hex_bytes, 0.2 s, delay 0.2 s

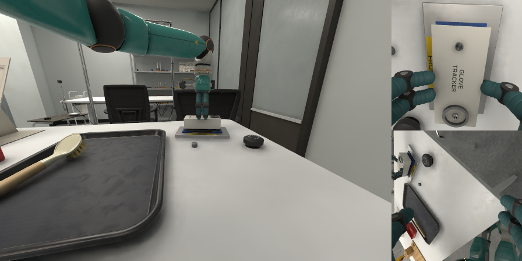R 369 -37 128, -47 77 44, 56 64 -52, 109, tips 0 -64 145, 12 63 146, -12 62 147. L 25 112 518, 0 100 -6, 6 6 100, 51, tips 0 36 134, 12 -32 131, -12 -32 131. Base. Head 22 17. Camera 923, 0 29 96, 100 0 0

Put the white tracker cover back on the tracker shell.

80080080080080080021180080080080080080080080080080080180F800800800B6E800800800800800800800800800800800800800800
